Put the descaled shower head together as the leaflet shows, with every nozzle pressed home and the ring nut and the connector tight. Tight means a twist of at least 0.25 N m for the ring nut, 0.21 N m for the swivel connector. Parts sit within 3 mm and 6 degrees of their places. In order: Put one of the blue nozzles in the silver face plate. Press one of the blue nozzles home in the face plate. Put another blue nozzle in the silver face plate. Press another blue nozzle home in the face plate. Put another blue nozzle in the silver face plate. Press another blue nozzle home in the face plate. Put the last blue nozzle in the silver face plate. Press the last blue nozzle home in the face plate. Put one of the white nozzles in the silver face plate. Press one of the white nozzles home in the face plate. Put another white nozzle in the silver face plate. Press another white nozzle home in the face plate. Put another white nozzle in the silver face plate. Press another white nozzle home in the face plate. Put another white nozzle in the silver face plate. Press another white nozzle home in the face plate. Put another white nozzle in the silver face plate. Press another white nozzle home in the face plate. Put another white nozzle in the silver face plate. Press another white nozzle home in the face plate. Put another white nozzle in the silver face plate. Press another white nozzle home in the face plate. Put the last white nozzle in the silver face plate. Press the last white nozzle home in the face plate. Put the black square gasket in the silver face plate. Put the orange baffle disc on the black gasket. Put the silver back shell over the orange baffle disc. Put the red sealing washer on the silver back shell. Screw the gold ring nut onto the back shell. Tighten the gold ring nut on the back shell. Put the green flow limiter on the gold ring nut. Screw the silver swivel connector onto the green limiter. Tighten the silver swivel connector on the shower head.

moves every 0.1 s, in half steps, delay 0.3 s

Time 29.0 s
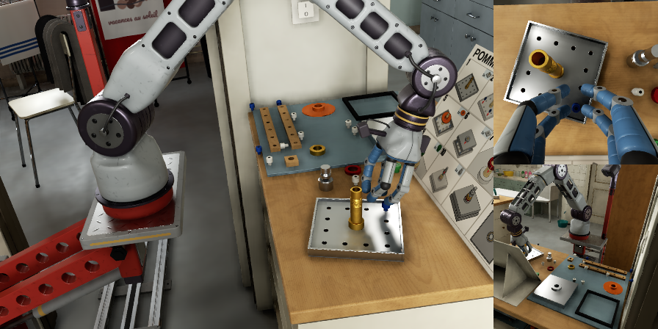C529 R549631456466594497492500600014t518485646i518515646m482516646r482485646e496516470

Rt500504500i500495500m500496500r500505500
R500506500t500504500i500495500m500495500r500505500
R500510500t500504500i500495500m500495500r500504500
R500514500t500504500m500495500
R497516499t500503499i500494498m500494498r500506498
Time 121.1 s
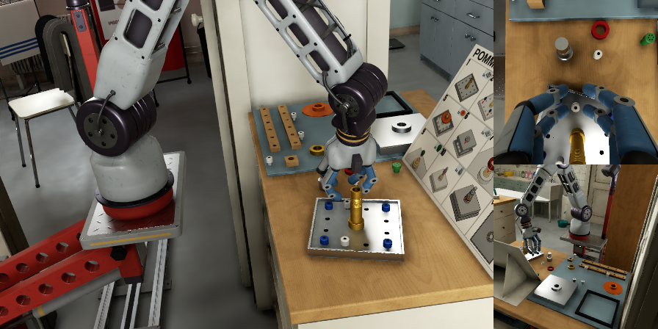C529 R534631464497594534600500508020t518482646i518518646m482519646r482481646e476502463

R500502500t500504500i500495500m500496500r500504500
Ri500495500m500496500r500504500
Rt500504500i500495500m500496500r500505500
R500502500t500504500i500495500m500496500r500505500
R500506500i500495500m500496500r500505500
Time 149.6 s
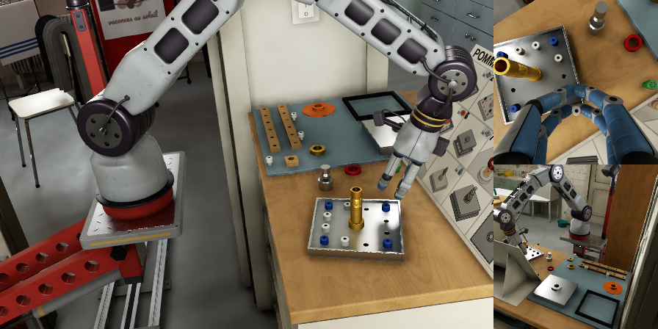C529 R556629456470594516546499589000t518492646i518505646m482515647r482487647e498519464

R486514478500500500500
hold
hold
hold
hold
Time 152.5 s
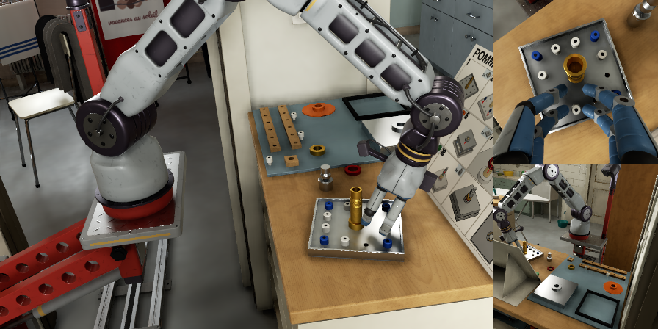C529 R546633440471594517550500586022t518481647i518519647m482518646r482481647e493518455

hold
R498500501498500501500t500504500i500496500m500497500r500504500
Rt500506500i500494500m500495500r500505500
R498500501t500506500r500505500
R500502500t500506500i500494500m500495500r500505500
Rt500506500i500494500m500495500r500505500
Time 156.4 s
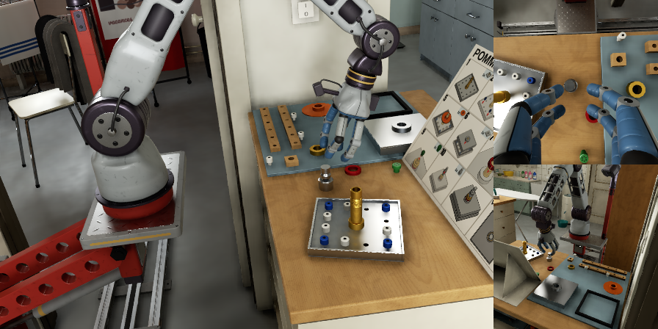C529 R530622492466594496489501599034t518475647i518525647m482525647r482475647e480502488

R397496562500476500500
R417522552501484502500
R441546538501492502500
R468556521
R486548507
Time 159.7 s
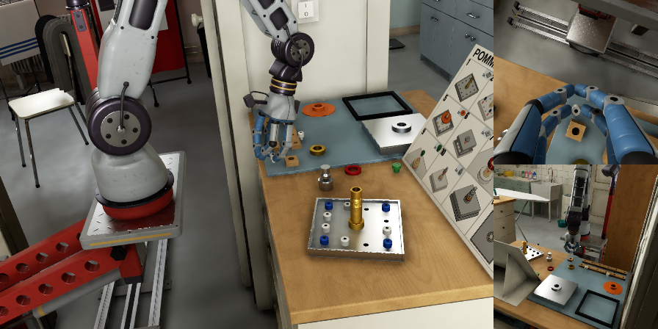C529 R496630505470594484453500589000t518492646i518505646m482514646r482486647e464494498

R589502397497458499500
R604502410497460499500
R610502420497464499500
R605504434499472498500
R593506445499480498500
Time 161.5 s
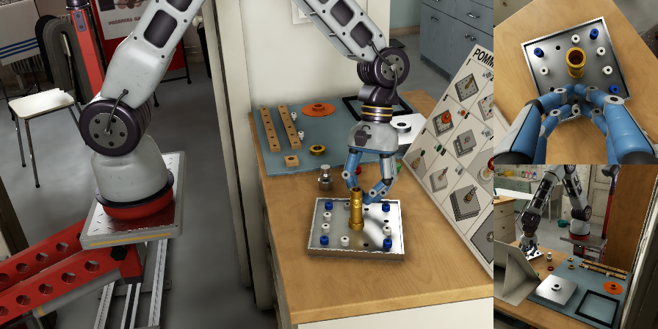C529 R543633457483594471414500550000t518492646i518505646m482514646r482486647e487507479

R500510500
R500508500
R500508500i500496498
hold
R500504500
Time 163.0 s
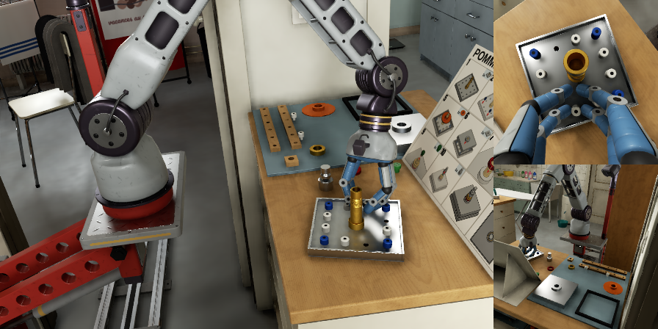C529 R542636455483594471414500550009t518487646i518511646m482516646r482485646e488508478

R500474500
R497482499
hold
R500498500
hold
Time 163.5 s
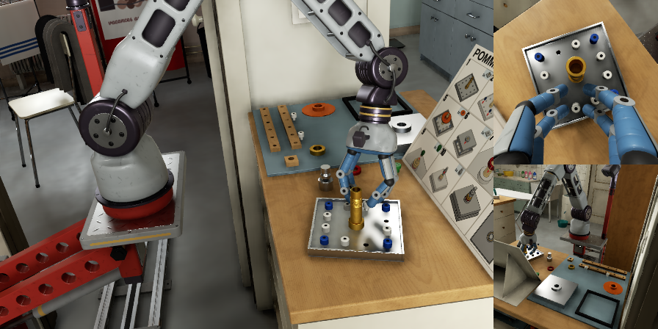C529 R542632455483594471414500550021t518481647i518519647m482518647r482481646e486506478

Rt500502500i500498500m500499500r500501500
Rt500505500i500495500m500495500r500505500
R500502500t500505500i500495500
Rt500505500i500495500m500495500r500505500
Rt500505500i500495500m500495500r500505500
Rt500505500i500495500m500495500r500505500
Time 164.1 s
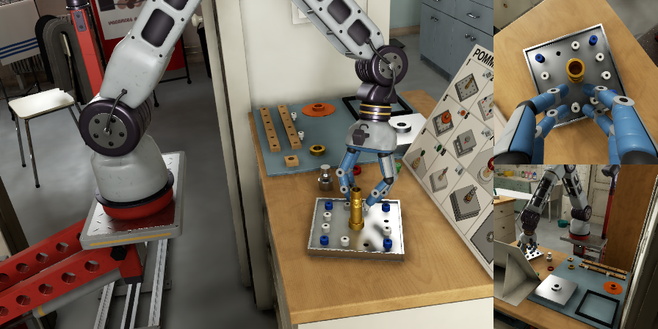C529 R542631455483594471414500550017t518484647i518517647m482517647r482482646e485506478

Rt500505500i500494500m500495500r500505500
R500502500t500505500i500494500m500495500r500505500
Rt500504500i500495500m500495500r500505500
R500506500t500502499i500497499m500498499r500502499
R500510500t500505498i500493497m500494498r500506498
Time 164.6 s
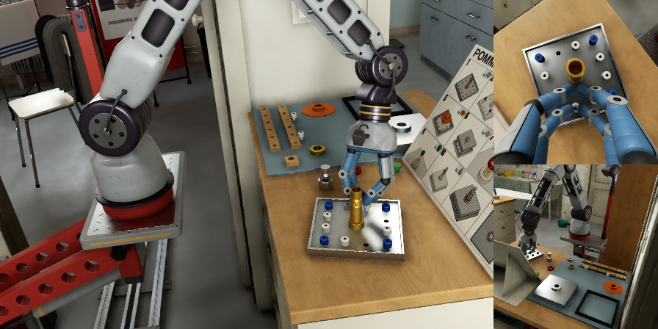C529 R542631455483594471414500550002t518492647i518509647m482510647r482490647e486506478

R499514498i500492497
R499516498i500493497r500506498
R498520496m500495498
R498520496r500505498
R499518498
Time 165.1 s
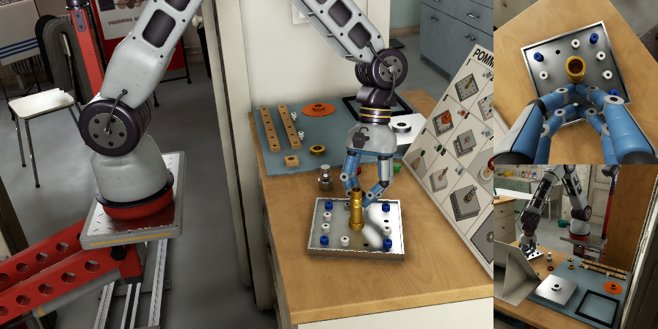C529 R542633455483594471414500550000t518494647i518507647m482506646r482493647e486507478

R499516498498500501500i500494497
Rt500504498r500504499
Rm500495499
Rt500503498i500495498r500503499
R499506498t500498499i500501499m500501500r500498500
R499494503t500487500i500512500m500511501r500487501
R503484523t500481500i500519500m500519501r500481501
R510478549498502501500t500484500r500483501
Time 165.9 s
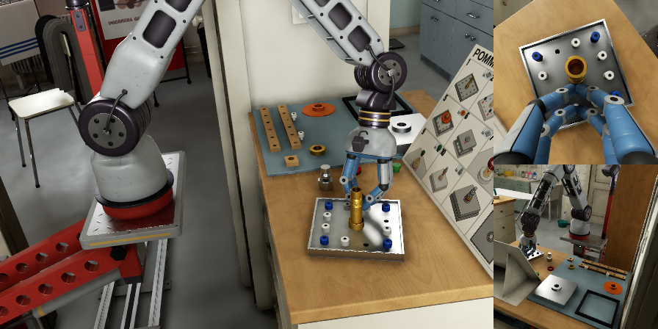C529 R542634455483594471413500550000t518494647i518506647m482507645r482494645e487507478

R514484583498508501500
R515492607498516501500r500496500
R513496620496522502500
R504496624496528502500t500501500
R491496626497532504500
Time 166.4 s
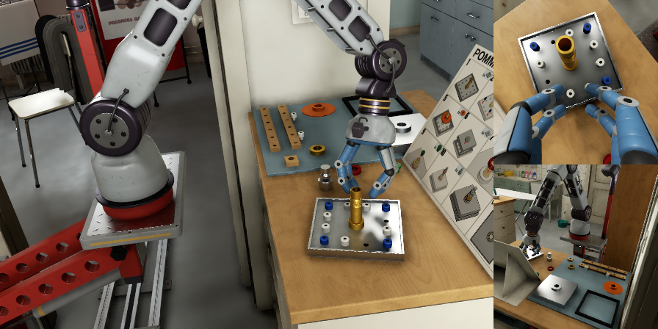C529 R543631465482594471415500552034t518475646i518524647m482524646r482476647e486506483

R479498624497534504500i500499500
R470498619497536504500
R463496619497538504500
R460498618498538505500
R457498617498538505500
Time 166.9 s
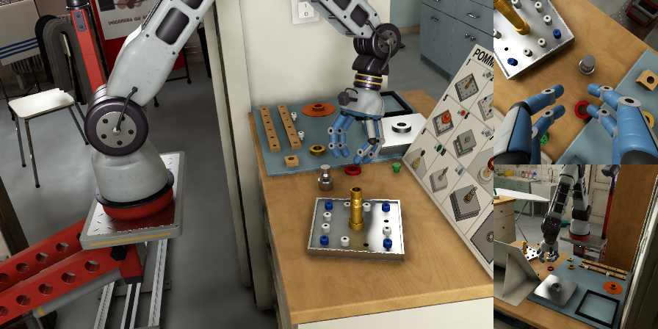C529 R542630498473592473431501572034t518475646i518526647m482525647r482474647e489510499

R457496617498538505500
R458496619500536504500
R458498619500536504500
R457498617500534504500
R457498617500530504500
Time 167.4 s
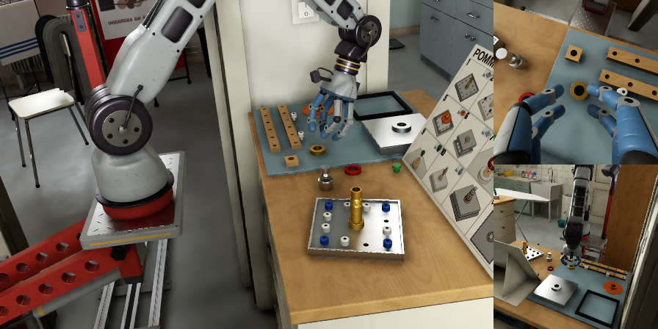C529 R531629530461590482460501591033t518475646i518525647m482525647r482474647e488513512

R461498615502526504500
R464500604502518504500
R468502591503510501500
R475506569
R484510547503502501500
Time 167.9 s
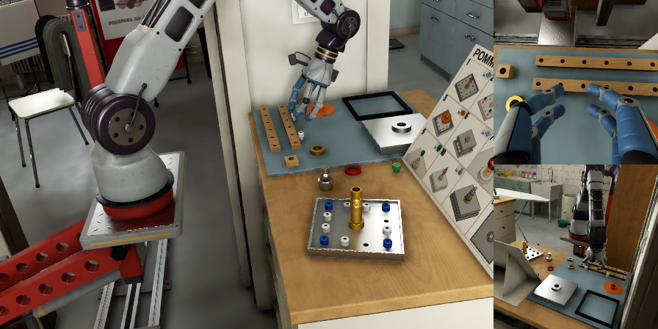C529 R519628562454589493487501599033t518475646i518525647m482526647r482474647e484516525

R492510524
hold
hold
hold
hold
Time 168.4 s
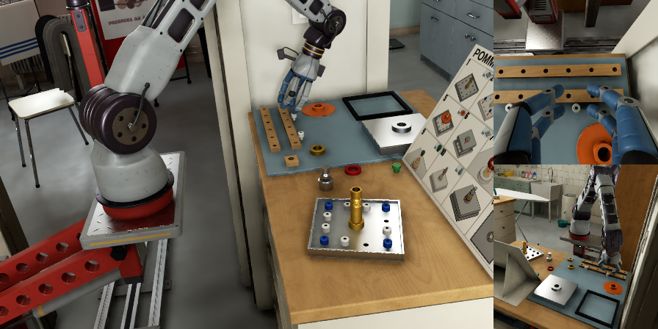C529 R513629578453588496492500600033t518475646i518525647m482526647r482474647e483519533

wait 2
R500514500t500503500i500496500m500497500r500503500
R497528499t500504500i500495500m500495500r500505500
R497530499t500504500i500495500r500505500
R500520500t500504500i500495500m500495500r500505500
Rt500504500i500495500m500495500r500505500
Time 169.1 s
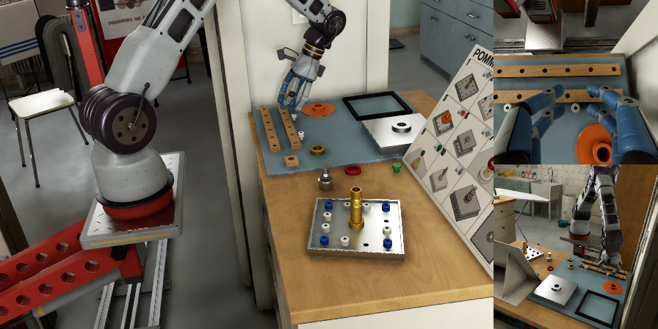C529 R513630578453588496492500600032t518476646i518524647m482525647r482475647e483519533

R500504500t500504500i500495500m500495500r500505500
Rt500504500i500495500m500495500r500505500
Rt500504500i500494500m500495500r500505500
Rt500504500i500494500m500495500r500505500
Rt500504501i500494500m500499500r500501500
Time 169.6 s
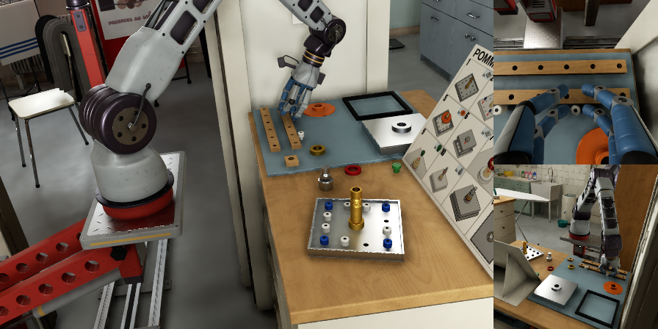C529 R512635578453588496492500600017t518483646i518516647m482517647r482483647e484521534

Rt500504501i500494500
Rt500505500i500494499m500500499r500500499
Rt500506500i500496500
R501496497t500502499i500498499m500497499r500504499
R506480481t500504497i500493496m500491497r500509497
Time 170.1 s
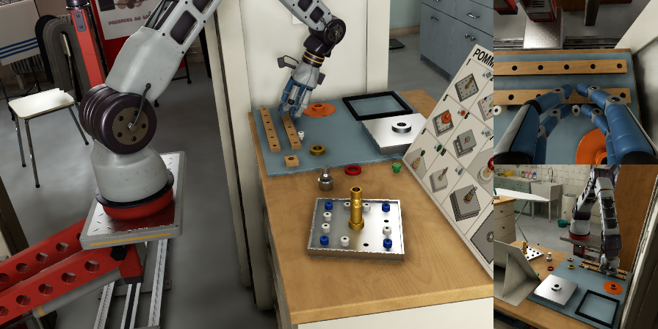C529 R512635578453588496492500600003t518489647i518508647m482515647r482485647e484521534

R512464458t500502498i500494497m500493498r500507498
R522466421
R530478389i500496498
R535488372498498501500t500503499
R535494369498496501500
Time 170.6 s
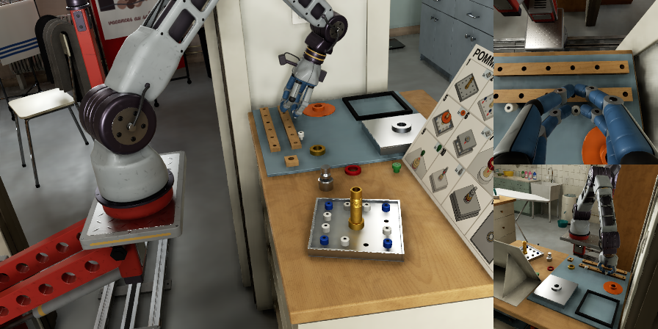C529 R514631574453588496492500600000t518492646i518505646m482514646r482486646e484518531

R537496368
R537496368500496500500
R537496368
R538496370497496499500
R537496368497494499500
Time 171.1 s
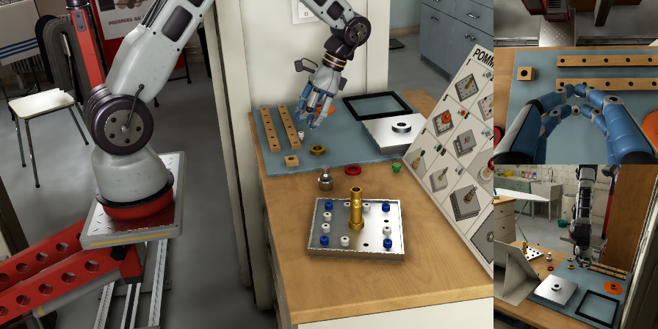C529 R523628541453588496490500600000t518492646i518505646m482514646r482486647e487512513

R535496369
R537496368498496501500
R538498370498496501500
R538498370
R538496370499496498500
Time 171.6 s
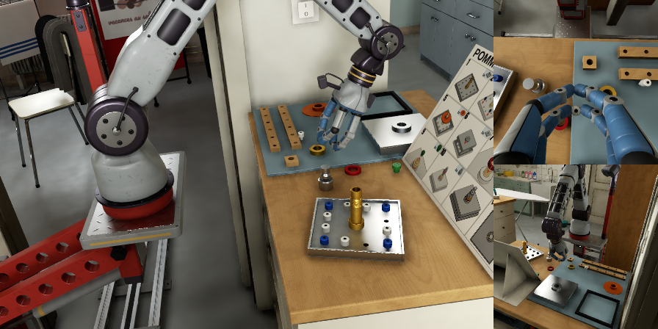C529 R533627506454588494487500599000t518492646i518505646m482514646r482486647e491511496

R537496368i500496498
R536498371498496501500t500502498
R533506381
R529516399t500502499i500497499
R519528429i500497499
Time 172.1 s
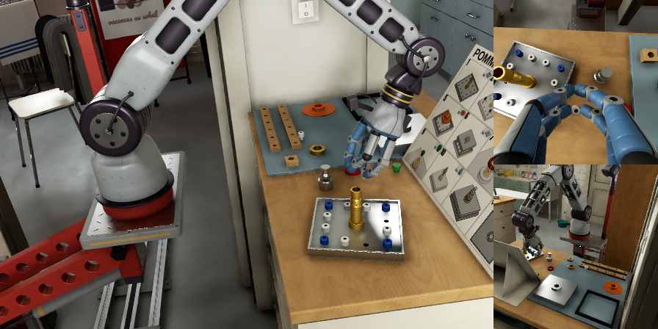C529 R543626471454588493484500599000t518492646i518505646m482514646r482486647e496515479

R513534460
R507524483
hold
hold
R499500503
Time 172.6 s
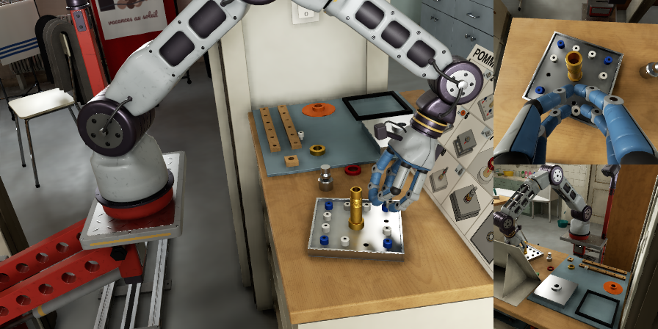C529 R550631448453588492483500599000t518492646i518505646m482514646r482486647e502523467

hold
hold
hold
R490506498
R481512499
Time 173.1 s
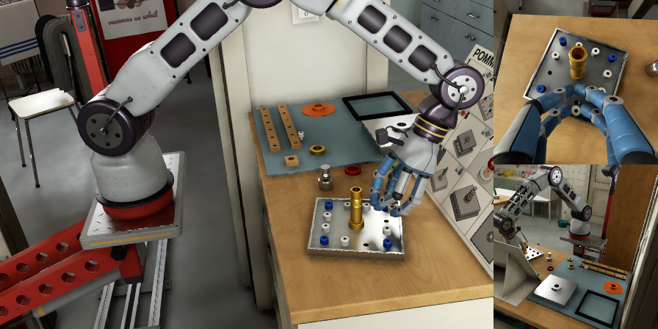C529 R550632447454588492483500599000t518492646i518505646m482514646r482486647e502524467

R486512498
R494510501t500503499i500496498
R500510500
R500510500
R500508500
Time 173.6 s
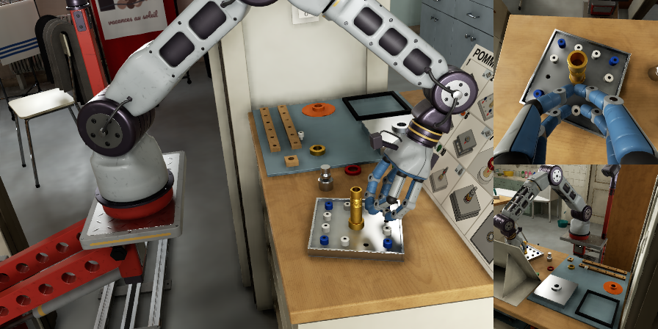C529 R548634447454588492483500599000t518492646i518505646m482514646r482486647e502523467

R500506500
Rt500502499
hold
Ri500497499
hold
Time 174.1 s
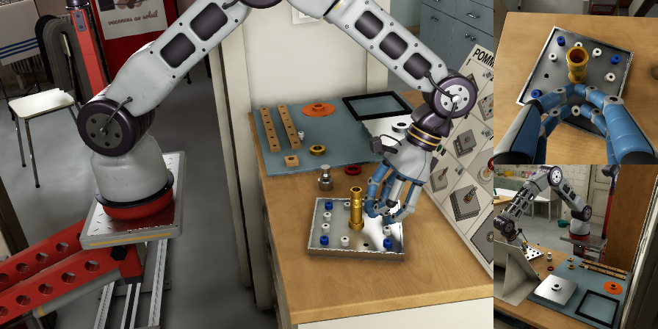C529 R548636447454588492483500599000t518492646i518505646m482514646r482486646e502524466

hold
R500504500t500499500i500501500m500497499r500503499
Rt500494501i500508501m500501500r500499500
R500504500t500491500i500513500m500504500r500496500
Rt500492500i500512500m500504500r500495500
R500492500m500504500
R500482500m500502500r500498500
R500476500
